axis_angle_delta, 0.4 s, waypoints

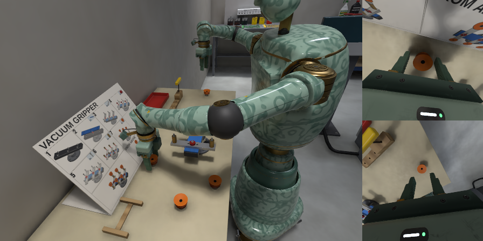R 363 -363 181, 0 0 -100, -54 -84 1, 38. L 596 256 25, 1 -1 -100, -19 -98 1, 64. Base. Camera 418 788 566, 8 -83 -55, -100 -5 -7

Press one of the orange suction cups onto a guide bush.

right position: 0.0 0.0 0.0
left position: 0.0 0.0 -0.2; rotation: 0.23 -0.81 0.54 0.2; gripper: 2.4
base: 0.0 0.0 0.0
